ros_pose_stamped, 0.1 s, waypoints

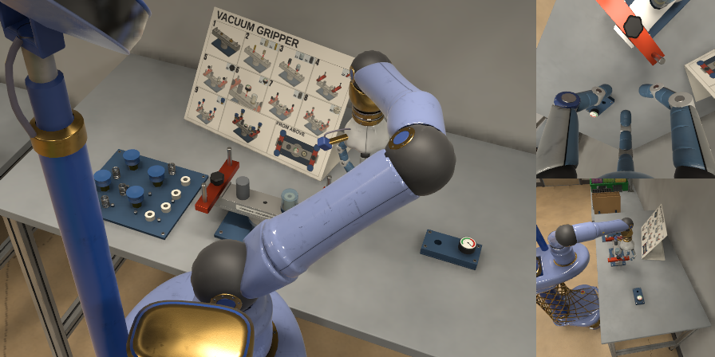R 445 -208 198, 3 -5 -100, 100 -2 3, 45, tips 0 -31 147, 26 15 147, -26 15 147. Base. Camera -602 -137 1145, 73 9 -68, 13 -99 1
pose: {position: {x: 0.4451, y: -0.2081, z: 0.1976}, orientation: {x: 0.713, y: 0.700, z: -0.007, w: 0.030}}
gripper: {position: 0.0446}
thumb: {thumb_x: 0.0000, thumb_y: -0.0306, thumb_z: 0.1466}
index: {index_x: 0.0262, index_y: 0.0152, index_z: 0.1466}
middle: {middle_x: -0.0258, middle_y: 0.0153, middle_z: 0.1470}
base: {forward: 0.0000, left: 0.0000, turn_left: 0.000}

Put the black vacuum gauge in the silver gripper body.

pose: {position: {x: 0.4432, y: -0.2304, z: 0.1950}, orientation: {x: 0.683, y: 0.730, z: -0.007, w: 0.033}}
gripper: {position: 0.0462}
thumb: {thumb_x: 0.0000, thumb_y: -0.0300, thumb_z: 0.1466}
index: {index_x: 0.0265, index_y: 0.0152, index_z: 0.1465}
middle: {middle_x: -0.0260, middle_y: 0.0148, middle_z: 0.1469}
base: {forward: 0.0002, left: -0.0004, turn_left: 0.000}
